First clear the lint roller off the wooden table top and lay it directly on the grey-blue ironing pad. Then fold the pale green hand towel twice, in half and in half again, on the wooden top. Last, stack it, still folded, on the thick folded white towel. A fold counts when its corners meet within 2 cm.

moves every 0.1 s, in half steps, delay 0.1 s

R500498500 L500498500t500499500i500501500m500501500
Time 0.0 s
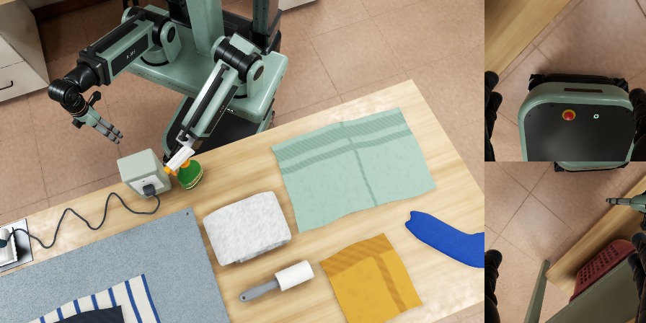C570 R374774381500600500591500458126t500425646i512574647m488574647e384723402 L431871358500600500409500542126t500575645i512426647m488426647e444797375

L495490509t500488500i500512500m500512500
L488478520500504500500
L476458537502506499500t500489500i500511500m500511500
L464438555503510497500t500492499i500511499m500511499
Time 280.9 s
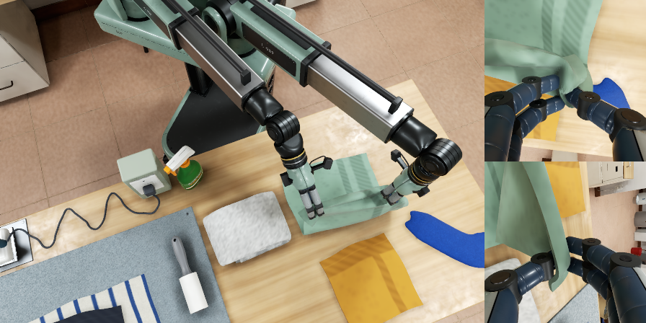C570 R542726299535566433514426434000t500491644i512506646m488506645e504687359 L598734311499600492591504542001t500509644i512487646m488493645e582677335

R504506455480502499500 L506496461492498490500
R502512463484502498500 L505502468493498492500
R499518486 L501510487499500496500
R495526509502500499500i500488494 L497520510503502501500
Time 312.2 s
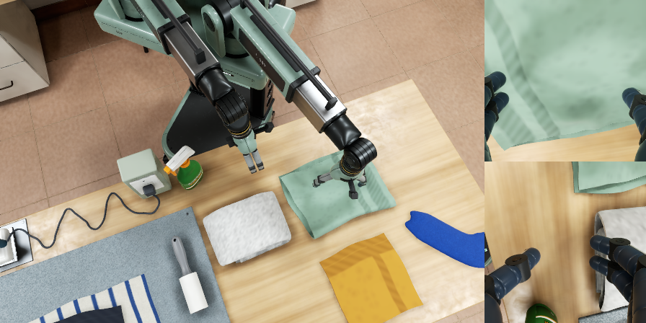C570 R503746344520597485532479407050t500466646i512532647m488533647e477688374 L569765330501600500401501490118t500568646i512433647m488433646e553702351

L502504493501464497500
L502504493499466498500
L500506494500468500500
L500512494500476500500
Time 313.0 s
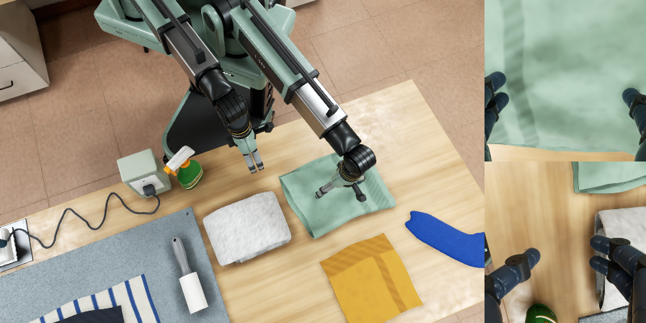C570 R503746344520597485532479407050t500466646i512532647m488533647e477688374 L569770328501600501408501460118t500568646i512433647m488433646e554706348

hold
hold
hold
L498502501
L498504501
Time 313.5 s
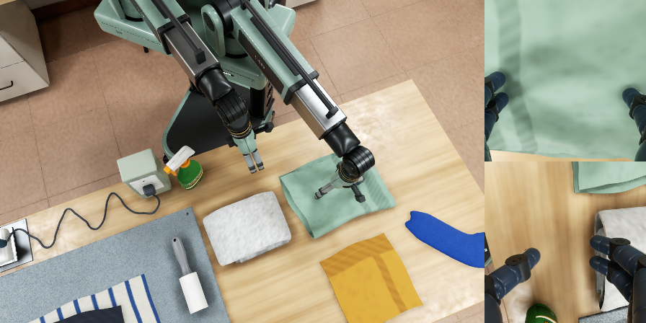C570 R503746344520597485532479407050t500466646i512532647m488533647e477688374 L569772328501600501408501460118t500568646i512433647m488433646e554708348

L498506501
hold
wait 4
L498502505500502500500
L495502515500508500500t500499499
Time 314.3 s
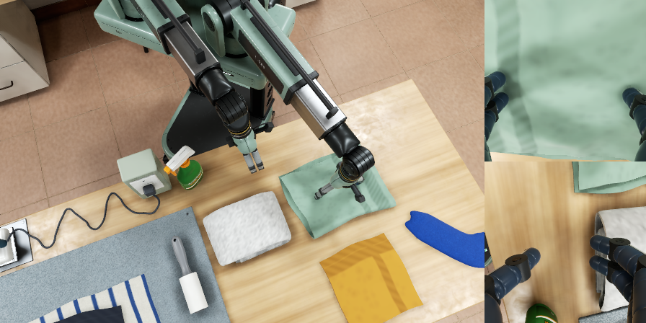C570 R503746344520597485532479407050t500466646i512532647m488533647e477688374 L569773328501600500408501460118t500568646i512433647m488433646e554708348

L494502528502516499500
L492502540502524499500
L492502546502528499500
L492502546500530500500t500499501m500500501
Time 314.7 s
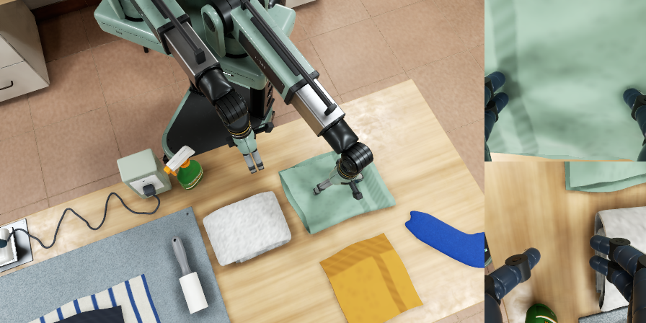C570 R503746344520597485532479407050t500466646i512532647m488533647e477688374 L569773332501600500405501467119t500569644i512433646m488433646e553708351

L492502544500530500500
L491502538500530500500
L491502532500530500500t500498501
L492502523500530500500t500498501m500501500
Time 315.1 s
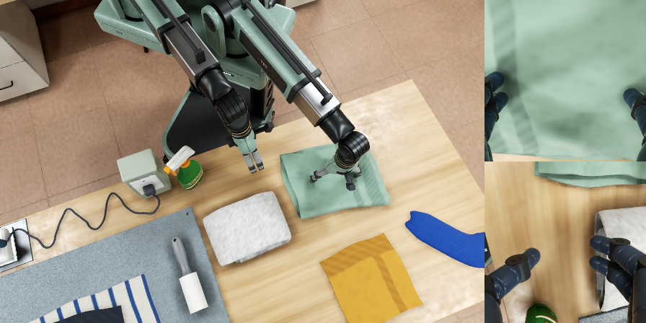C570 R503746344520597485532479407050t500466646i512532647m488533647e477688374 L568773339501600500401501484119t500569645i512432646m488432647e551708358

L490502519502530499500i500502501
L491502514502530499500t500498501
L491502514502530499500m500502500
L491504514500530500500i500503501
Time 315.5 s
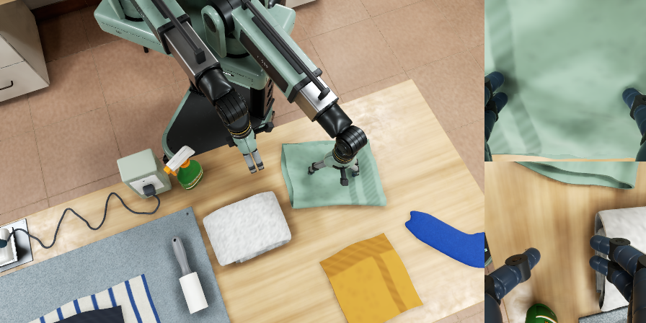C570 R503746344520597485532479407050t500466646i512532647m488533647e477688374 L566773342501600500400501502119t500568645i512432646m488432647e550708362

L491504514500530500500t500499501
L489502515500532500500
L489502515500532500500
L489502515502532499500
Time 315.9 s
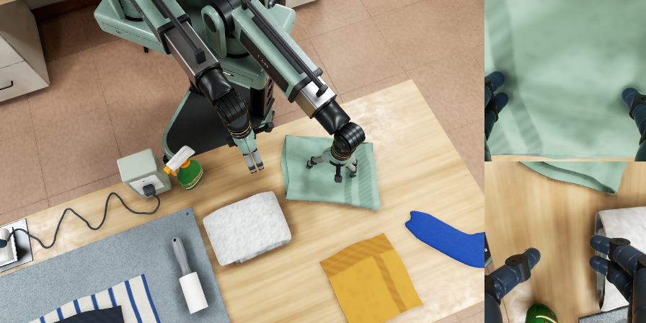C570 R503746344520597485532479407050t500466646i512532647m488533647e477688374 L565773344501600499402501519118t500568646i512432647m488433646e549708364

L491504514501530497500i500503500
L490504513499530498500
L490502513499532498500m500502501
L487502511500532500500
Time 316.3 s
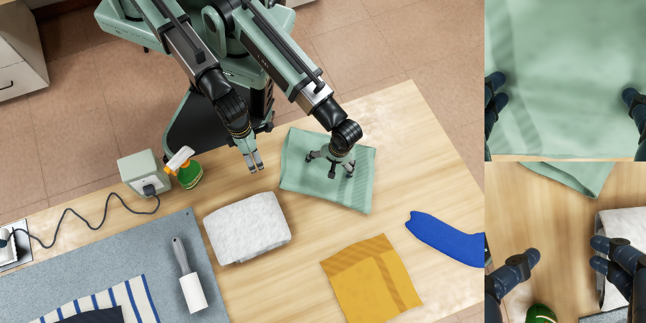C570 R503746344520597485532479407050t500466646i512532647m488533647e477688374 L564773346501600499407501535117t500568646i512433647m488433646e547708366

L487502510500532500500
L486504508500530500500i500501501
L484502504499530498500t500500499
L484502502499532498500m500501500
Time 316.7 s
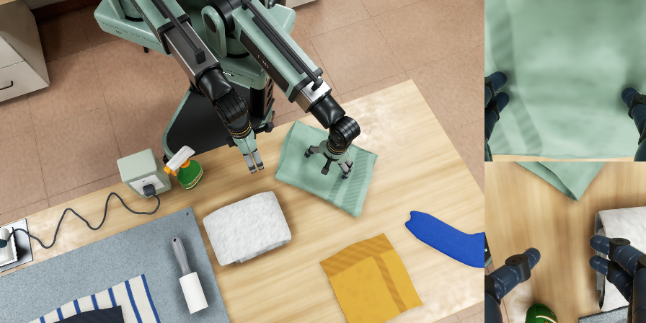C570 R503746344520597485532479407050t500466646i512532647m488533647e477688374 L562773348501600499414501551116t500567646i512434646m488434647e546708368

L484502502499532498500t500501499
L484502502500532500500
L484502502500532500500i500501500
L484502502500532500500t500501500
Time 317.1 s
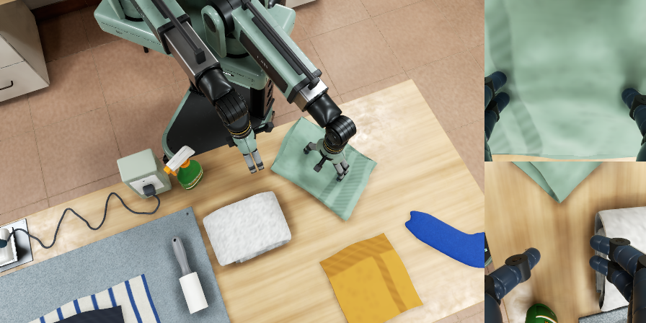C570 R503746344520597485532479407050t500466646i512532647m488533647e477688374 L560773348501600499425502566116t500567645i512434647m488434647e544708369

L484502502500530500500m500499500
L484502502500530500500
L481502501500530500500
L480502499500532500500
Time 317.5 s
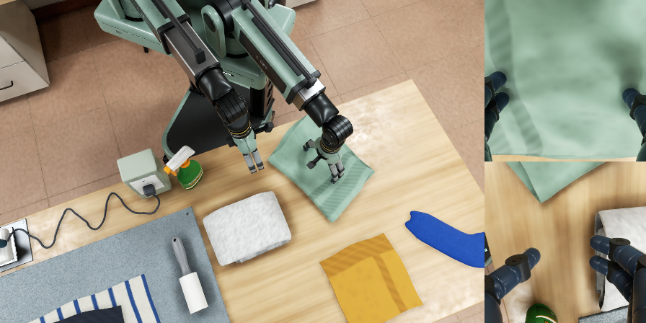C570 R503746344520597485532479407050t500466646i512532647m488533647e477688374 L558773349501600499437501578117t500568645i512433647m488433647e542708369

L478502498500532500500i500501500
L474502495500532500500t500501501
L472502494500530500500
L472502494500530500500i500500501
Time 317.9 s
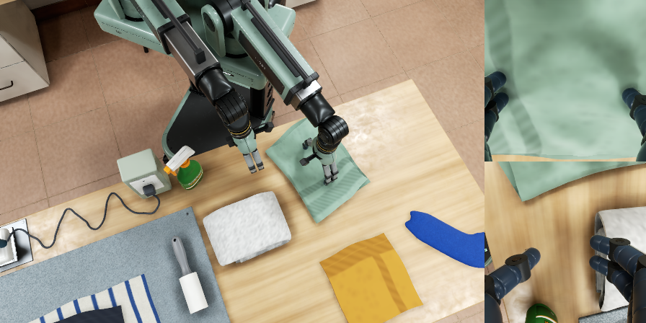C570 R503746344520597485532479407050t500466646i512532647m488533647e477688374 L555773348500600499452501588118t500568645i512433646m488433647e540708369

L474504493500528500500
L476502494501524502500
L483502494501518502500m500501500
L488502496
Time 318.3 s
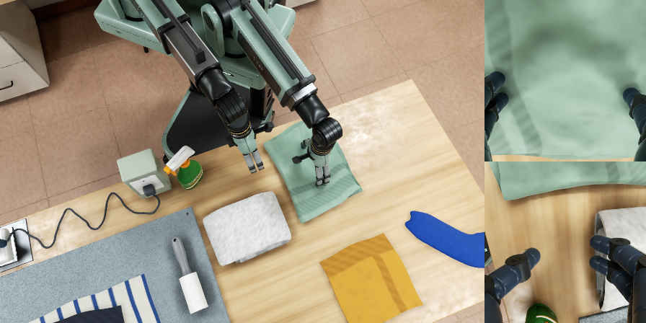C570 R503746344520597485532479407050t500466646i512532647m488533647e477688374 L551773347500600499467501594119t500569646i512432647m488433647e537707368

Li500502500
Lt500497501m500502501
Lt500493501i500504501m500505501
Lt500492501i500505501m500506501
R499500498 Lt500493501i500504501m500505501
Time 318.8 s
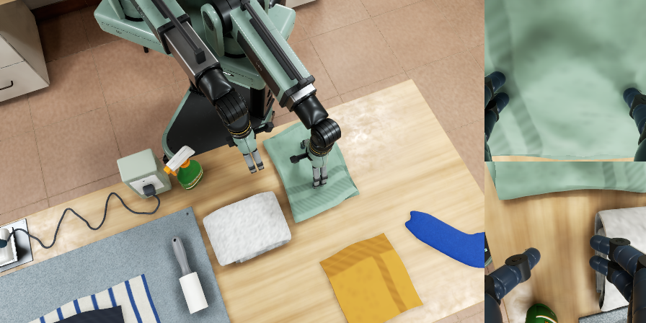C570 R503746344520597485532479407050t500466646i512532647m488533647e477688374 L550773347500600500471500596118t500569646i512433647m488434647e536707368

R509502494503500501500 L497498499t500496501
R519506493505500502500 L497492499t500495501i500504501m500504501
R526508490 L500476500503500501500t500487502i500510502m500510502
R528508489505500502500 L503464501t500478502i500516502m500517502
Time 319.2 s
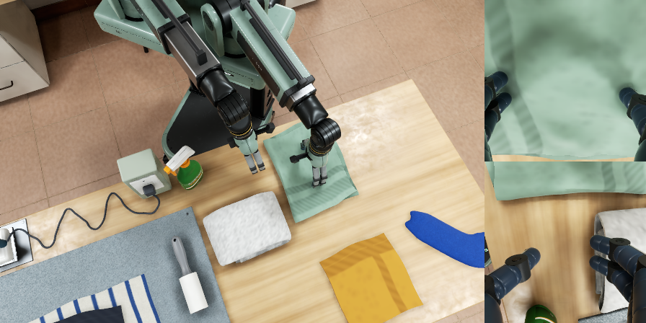C570 R504746344519597486532480407050t500466646i512532647m488533647e479688373 L550772347500600500471500596112t500565646i512435647m488436647e536707368

R528508489507500502500 L510460505501500502500t500478501i500517502m500518502
R528510489507498502500 L519466510497498503500t500483499i500514500m500514500
R532514489507498502500 L527476513495496504500t500489498i500510499m500510499
R531514492 L527484513t500511497i500499497m500499497
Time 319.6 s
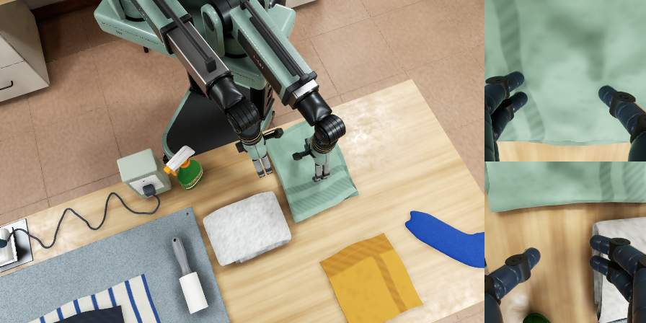C570 R510748342518598490532484407050t500466646i512532647m488533647e484689369 L551767348498600500471500596071t500542648i512452649m488454649e538703368

R522510496 Lt500505498i500506498m500508498
L506496504t500500499i500509499m500509499
Lt500491499i500511499
Lt500490500i500505500m500505500
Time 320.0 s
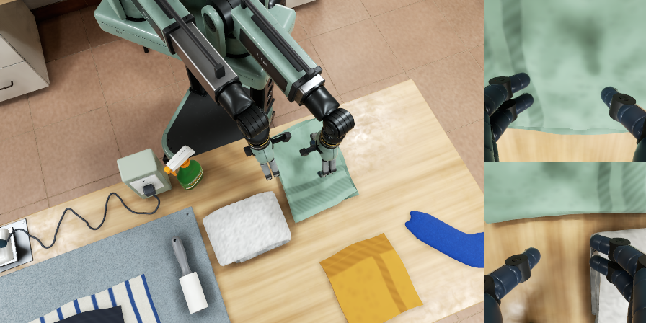C570 R514750341517598492533486407050t500466646i512532647m488533647e488691366 L555765349497600498470501595067t500544646i512459647m488461647e541701370

Lt500495500i500504500m500502500
R498504501 L497502499t500498500i500502500m500503500
R498512501 L497510499t500490498i500510498m500509498
R498516501 L497514499t500498500i500502500m500502500
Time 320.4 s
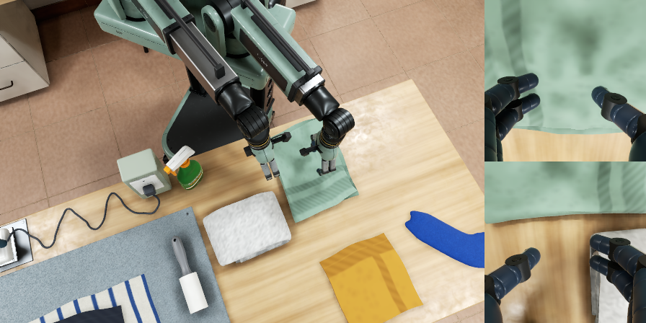C570 R514751341518598492533486407050t500466646i512532647m488533647e488691366 L555765349497600498470501595052t500536646i512466647m488467647e541702370

R497514499 L498514501m500498500
R497512499 L498510501i500496501
R497512499 L498508501m500497500
R498512501 L498508501
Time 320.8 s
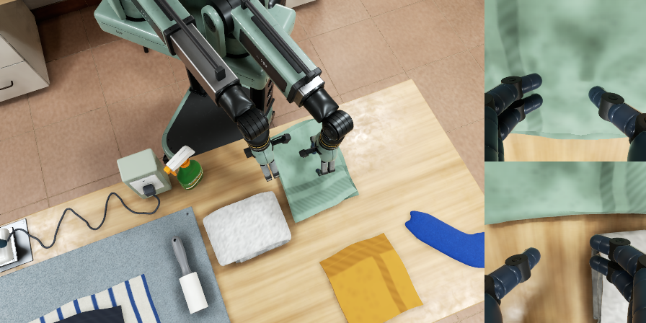C570 R514753341518598492533486407050t500466646i512532647m488533647e488693366 L555768349497600498470501595048t500533645i512468647m488468647e541704370

R498510501 L498508501
R498508501 L498506501
hold
hold
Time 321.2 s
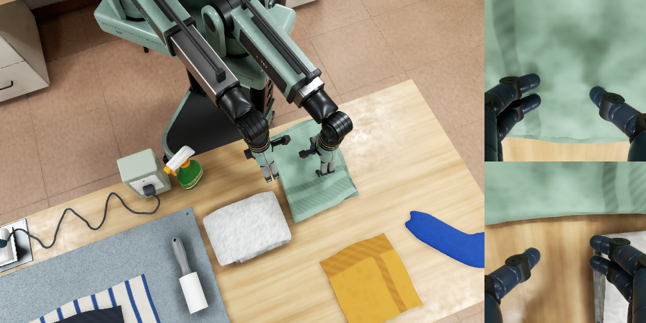C570 R514755341518598492533486407050t500466646i512532647m488533647e488695366 L555769349497600498470501595049t500534646i512467647m488467647e541705370

hold
R510502498503500501500 L506496504498498501500
R524508495505500502500 L516492509496498501500
R544514491508498503500 L529488512494496502500
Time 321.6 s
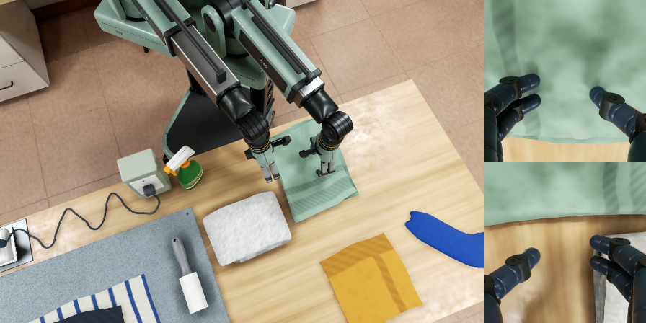C570 R515756341517598493533487406050t500466646i512532647m488533647e489696366 L556769350497600498469501595049t500534646i512467647m488467647e542705370

R553518488510498503500 L536486516493494505500
R556520489510498503500 L537488518493494505500
R551522488510498503500 L535490518493494505500
R542526492 L532494515494496502500
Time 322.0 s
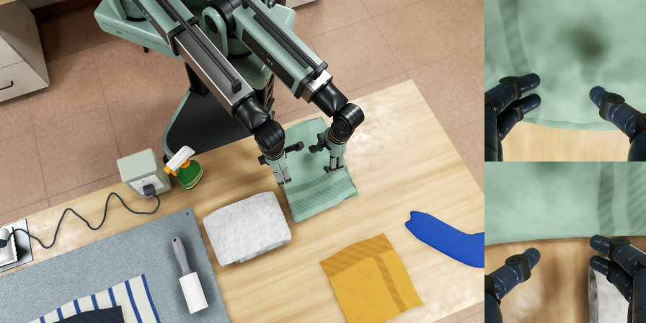C570 R524759339515599498534493406050t500466646i512532647m488533647e498698361 L562768352494600494466504594049t500534646i512467647m488467647e547704374

R532530494 L529498514
R524532495 L523504510
R516530496 L519506510
R509528496 L511510506
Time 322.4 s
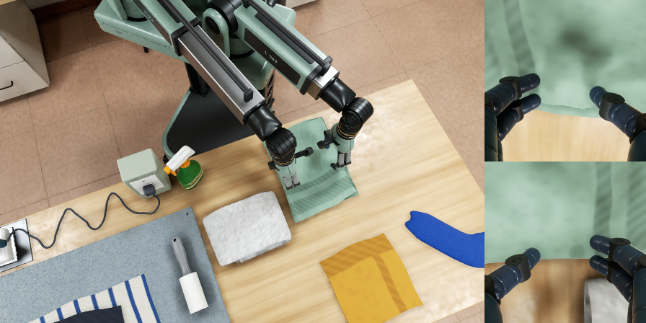C570 R530765338514599500535495406050t500466646i512532647m488533647e505702357 L567768354493599492465506593049t500534646i512467647m488467647e552704377

R504526499 L505510502
R500524500 L501512502
R498520501 L498512501
R498514501
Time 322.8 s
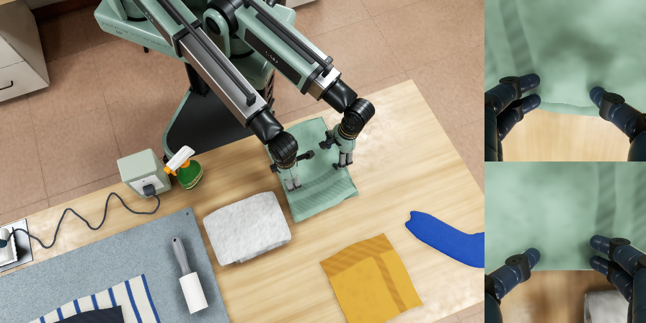C570 R531770337515599500535495406050t500466646i512532647m488533647e506706357 L568770355493599492465505593049t500534646i512467647m488467647e554706377

hold
hold
hold
R497500499 L498500501
R497506499 L498506501
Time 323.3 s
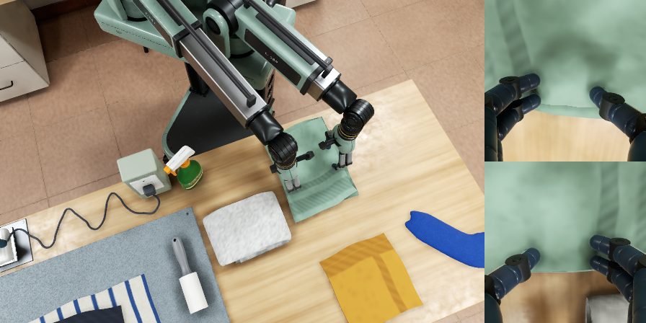C570 R531771337515599500535495406050t500466646i512532647m488533647e506708357 L568771355494599492465505593049t500534646i512467647m488467647e554707377

R497510499 L498512501
L497514499
R498506501 L497512499t500501500
L497510499
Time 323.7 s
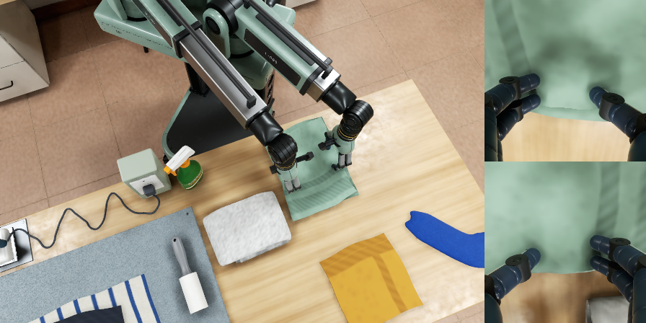C570 R531772337515599500535495406049t500466645i512532647m488533647e506709357 L568773355494599492465505593049t500533645i512467647m488467647e554708377

R497506499
R497506499 L497506499
Lt500502501
R497506499
Rt500498501
Lt500503501
hold
Lt500503502
hold
R498508501 L497508499500500500500m500501501
R497510499504500500500 L499508498505500502500
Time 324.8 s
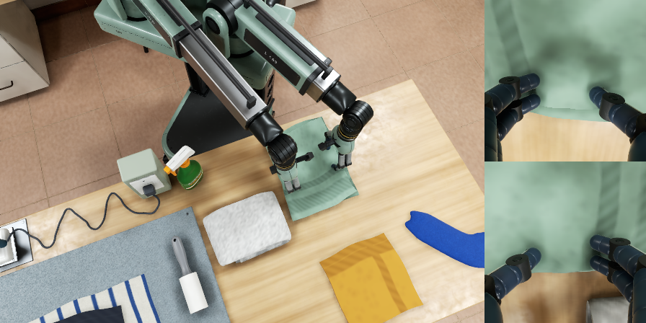C570 R531772337515599500535495406049t500467646i512532647m488533646e506709356 L568773355494600492465505593049t500533645i512467647m488467646e554708377

R497510499505500502500 L499510498505500502500t500504501
Rt500497501m500500501 L499508498505500502500
Lm500501500
R498510501t500497500i500501500
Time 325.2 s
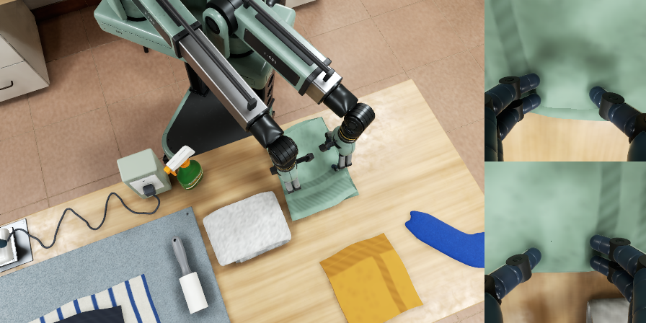C570 R531773337514599502535497406049t500467646i512532647m488533646e507710355 L568773355492600495465502594049t500533646i512467647m488467647e555708375

Lt500504501
Rt500497500 Lm500501500
hold
Lt500504500
Rt500497501 Li500501500
hold
Ri500501500 Lt500504500
L496508501500500500500
Rt500498500i500500499 Lt500499500i500503499m500504500
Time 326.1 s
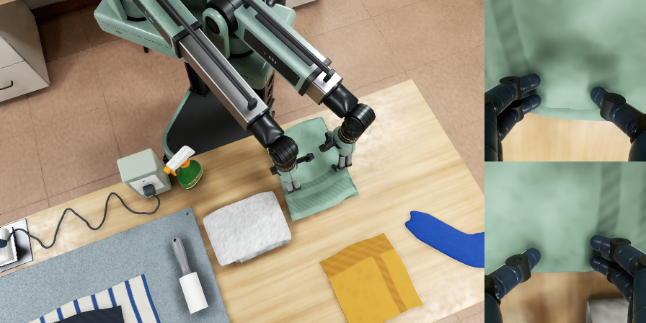C570 R531773337514599502535497406049t500466645i512533647m488533647e507710355 L568773355492600495465502594050t500534645i512467647m488467646e555708375

Rt500508499i500493499m500494499 L496510501t500493499i500506499m500506499
Rt500516496i500487497m500487497 Lt500484497i500513498m500512498
Rt500522494i500483496m500482496 L498508501t500478494i500517496m500517496
R497510499t500520494i500485496m500483496 Lt500479494i500516496m500516496
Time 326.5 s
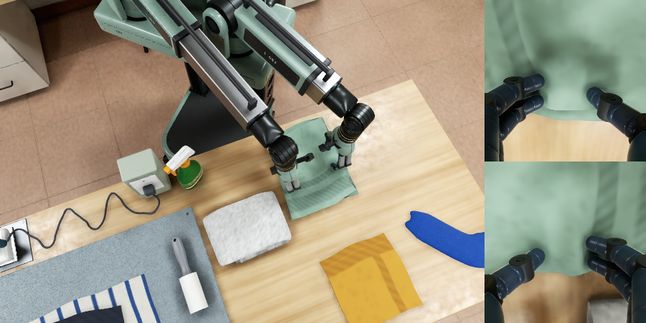C570 R531773337514599502535497406035t500474644i512526645m488528645e507710355 L568773355492600495465502594036t500526644i512474646m488473645e555708375

Rt500514496i500488498m500486498 Lt500485496i500513497m500514498
R498508501t500505500i500494500m500493500 L497506499t500495500i500506500m500507500
Rt500499503i500498502m500497502 Lt500501502i500502501m500503501
Rt500497503i500500502m500499502 L498508501t500503503i500500502m500501502
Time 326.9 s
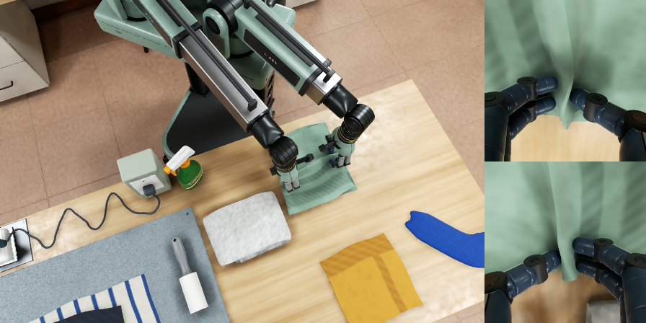C570 R531773337514599502535497406011t500488640i512515644m488517643e507710355 L568774355493600495465502594012t500513641i512485644m488483643e555708375

R499510503t500496503i500501502 Lt500504503i500499502m500500502
Rm500500502 Lt500504503i500498502m500499502
R498512501t500496502i500501501
Rt500496502i500502501 L497510499t500504502
Rt500495502i500503501m500501502 Lt500505502i500497501m500498502
Rt500493502i500505501m500504502 Lt500507503i500495501m500496502
R498510501t500491502i500507501m500505502 Lt500509503i500493501m500495502
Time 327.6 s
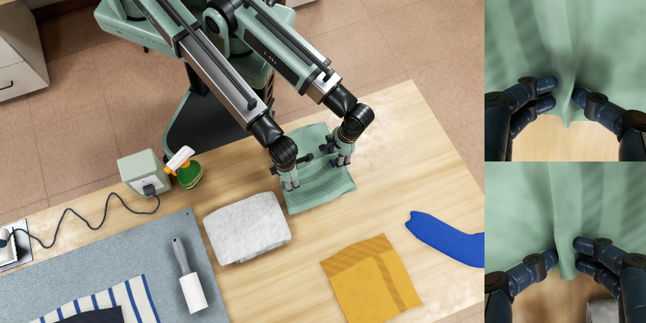C570 R531773337514599502535497406014t500485643i512516645m488517645e507710355 L568773355493600495465502594014t500515643i512484645m488483645e555708375

Rt500491502i500507501m500506502 Lt500509503i500493501m500494502
Rt500491502i500506501m500506502 L497510499t500510503i500493502m500493503
Rt500495502i500503501m500505502 L497508499t500505502i500497501m500495502
Rt500503500i500496499m500499501 Lt500499501i500502500m500500501
Rt500511497i500490497m500493499 L497510499t500493499i500506499m500504500
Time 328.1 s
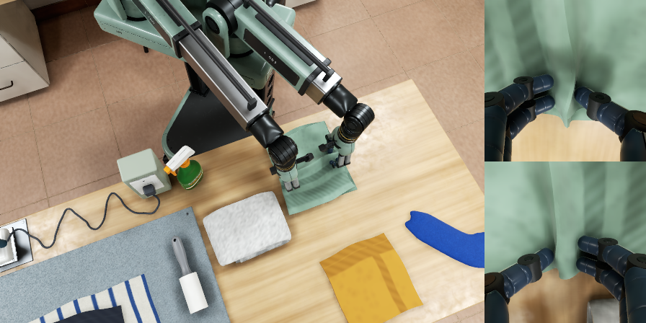C570 R531773337514599502535497406022t500480644i512521646m488518645e507710355 L568773355493600495465502593020t500518644i512480646m488482645e555708375

Rt500518493i500485495m500488496 Lt500489496i500510497m500508498
Ri500487496m500488497 Lt500487496i500511497m500509498
Rt500513495i500489497m500488497 Lt500485494i500513496m500513496
R499510503 Li500512496
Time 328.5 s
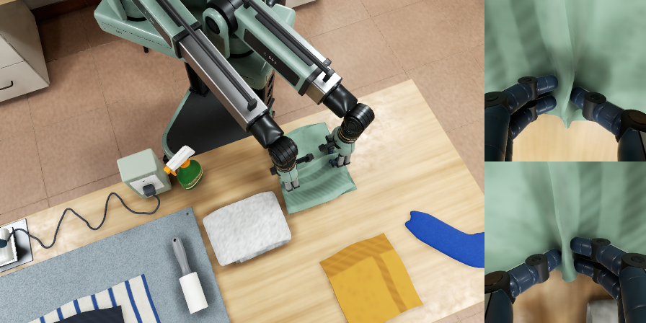C570 R531773337514599502535497406007t500489641i512513644m488515643e507710355 L568773355493600495465502594010t500512642i512485645m488484644e555708375

Ri500490497 Lt500487495i500512496m500512497
Rt500512495i500489496m500488497 Li500512496m500512497
Lt500487494
Li500512495m500513496
Lt500486494i500513495
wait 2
Rt500510496i500490497m500489498
Rt500502500i500497499m500496500 L499510498m500513496
Rt500493503i500505501m500504502
Rt500490503i500508501m500506502
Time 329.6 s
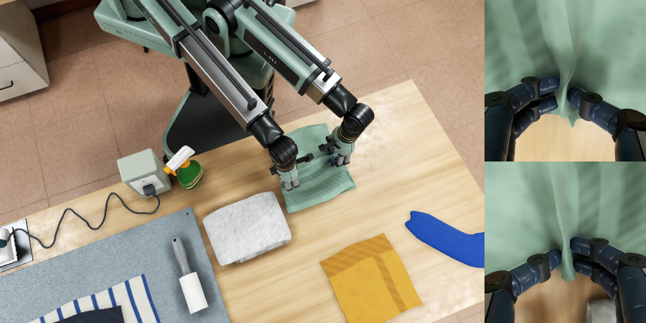C570 R531773337514599502535497406006t500489642i512512645m488514644e507710355 L568773355493600495465502594006t500510642i512487645m488486644e555708375

Rt500489503i500508502m500507503
Rt500489503i500508502m500507503
Rt500485503i500511502m500512503
R499510498t500485503i500511502m500514504
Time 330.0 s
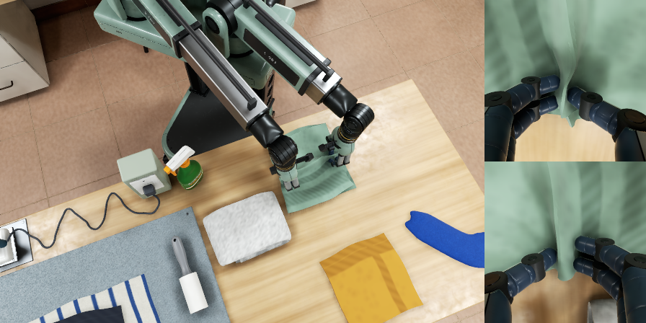C570 R531773337514599502535497406017t500483644i512518646m488515644e507710355 L568773355493600495465502594006t500510643i512487645m488486645e555708375

R499508498t500485502i500510501m500515503
R499508498t500488502m500514503
R499508498t500486501i500509500m500516502
Rm500515502
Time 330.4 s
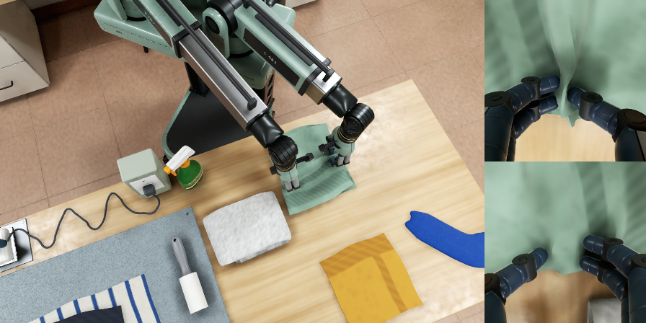C570 R531773337514599502535497406035t500473645i512527647m488523646e507710355 L568773355493600495465502594006t500510643i512487645m488487645e555708375

R500506500t500486501i500510500m500518502
Ri500508500m500516502
Rt500486501i500510500m500519501
R499508498t500488500m500518500
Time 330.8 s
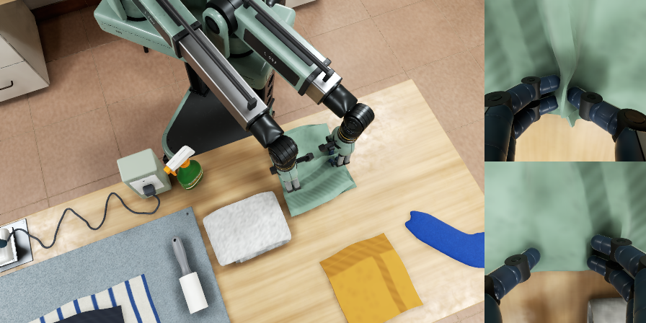C570 R531773338514599502535497406051t500465645i512535647m488531646e507710355 L568773355493600495465502594006t500510643i512487645m488487645e555708375

Rt500490500m500518500
Rt500502499i500497499m500499500
Rt500514498i500488499m500486499
Rt500523496i500482498m500478497
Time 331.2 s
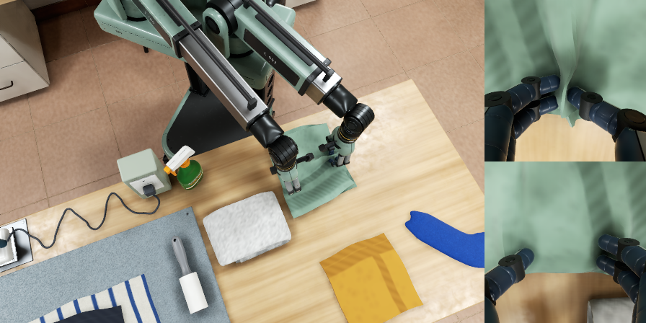C570 R531773337514599502534497406063t500460645i512540647m488540646e507710355 L568773355493600495465502594006t500510643i512487645m488487645e555708375

Rt500524495i500482497m500478496
Rt500516497i500487498m500484498
Rt500506500m500491500
Rt500500502i500497501
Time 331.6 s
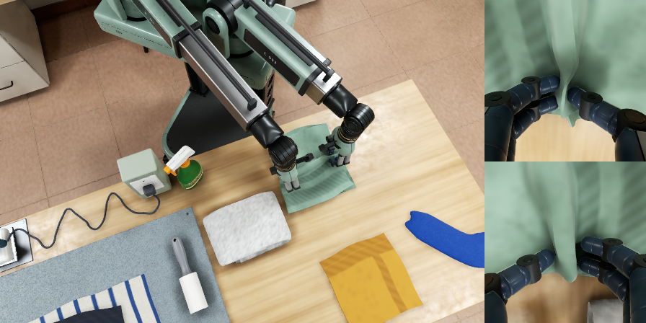C570 R531773337514599502535497406021t500482641i512522644m488520643e507710355 L568773355493600495465502594006t500510643i512487645m488487645e555708375

R500502500m500496501
R500498500t500496501i500502501m500500501
R500494500t500491503i500506502m500506502
R500490500t500486503i500511502m500513502
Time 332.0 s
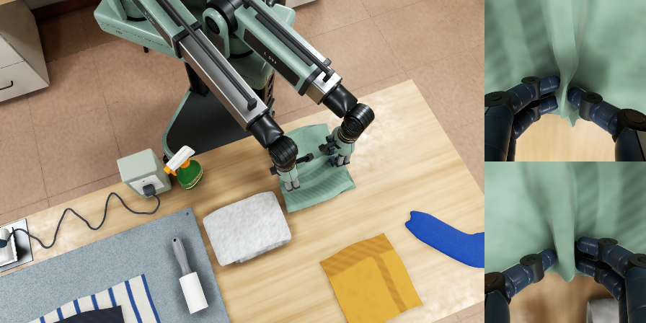C570 R531773337514599502535497406019t500482643i512520645m488518645e507710355 L568773355493600495465502594006t500510643i512487645m488487645e555708375

R498488501t500489503i500508502m500512502
R497488508t500487501i500508500m500515501
R494492513t500491500i500505500m500511500
R496498512t500496500m500505500
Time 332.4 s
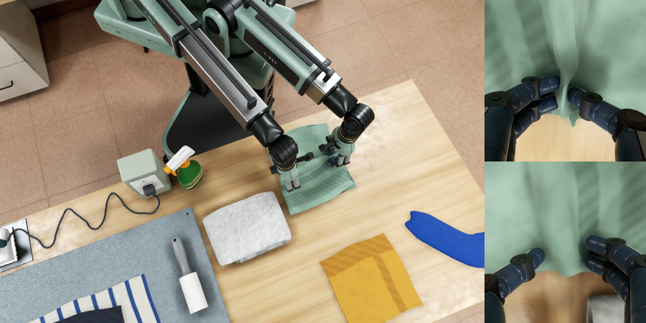C570 R531771338514599502535497406042t500469646i512529647m488529647e506708356 L568773355493600495465502594006t500510643i512488645m488487645e555708375

R496506506m500499500
Rt500501500i500499500m500499500
Rt500505499i500496499m500497499
Rt500508498i500493499m500494499
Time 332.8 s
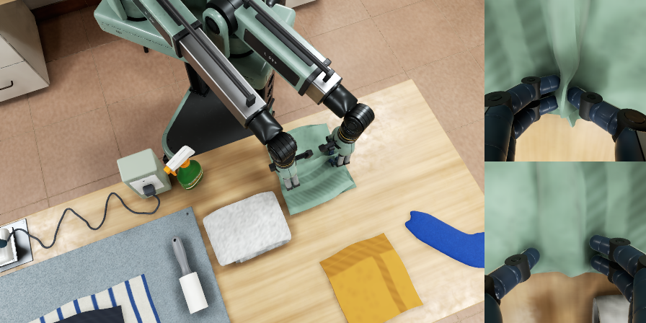C570 R530772339514599502535497406050t500465646i512532647m488534647e506709357 L568773355493600495465502594006t500510643i512488645m488487645e555708375

Rm500495499
Rt500504500
Rm500498500
hold
